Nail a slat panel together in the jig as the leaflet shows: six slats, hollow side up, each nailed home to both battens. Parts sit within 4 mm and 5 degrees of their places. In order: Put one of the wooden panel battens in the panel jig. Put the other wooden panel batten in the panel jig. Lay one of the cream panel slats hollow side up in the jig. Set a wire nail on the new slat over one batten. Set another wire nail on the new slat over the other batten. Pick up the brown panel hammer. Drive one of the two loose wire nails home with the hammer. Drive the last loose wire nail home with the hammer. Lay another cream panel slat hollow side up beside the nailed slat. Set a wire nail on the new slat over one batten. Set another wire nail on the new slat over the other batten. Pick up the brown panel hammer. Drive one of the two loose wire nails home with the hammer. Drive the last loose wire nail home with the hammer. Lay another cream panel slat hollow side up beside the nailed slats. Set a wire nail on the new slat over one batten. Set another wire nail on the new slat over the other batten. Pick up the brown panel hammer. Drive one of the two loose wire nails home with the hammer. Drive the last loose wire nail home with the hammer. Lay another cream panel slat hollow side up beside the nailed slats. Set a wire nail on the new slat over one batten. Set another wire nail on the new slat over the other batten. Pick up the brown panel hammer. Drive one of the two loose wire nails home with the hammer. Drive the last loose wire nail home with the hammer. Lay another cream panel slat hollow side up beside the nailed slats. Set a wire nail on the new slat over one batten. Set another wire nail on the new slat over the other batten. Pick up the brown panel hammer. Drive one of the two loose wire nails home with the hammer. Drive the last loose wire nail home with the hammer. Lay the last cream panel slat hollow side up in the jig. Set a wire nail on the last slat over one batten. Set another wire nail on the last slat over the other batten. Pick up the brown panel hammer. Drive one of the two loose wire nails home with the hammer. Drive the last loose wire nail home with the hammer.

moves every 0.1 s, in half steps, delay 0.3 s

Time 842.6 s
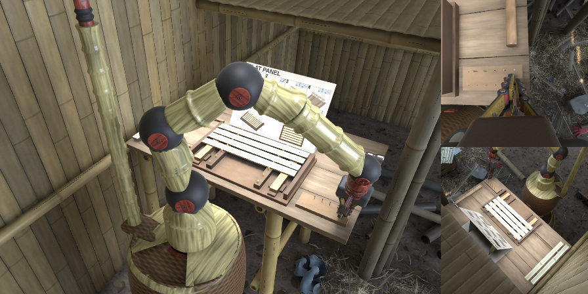C538 R601723449510594531584509446002e510597431

R493496493
R494498495
R494500498
R496500499
hold
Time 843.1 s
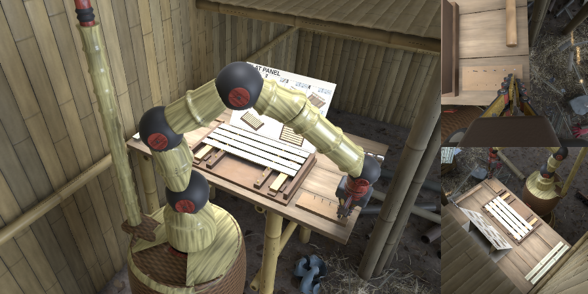C538 R601724449510594532584509446002e509597431

hold
hold
hold
R496500499
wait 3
R497498500
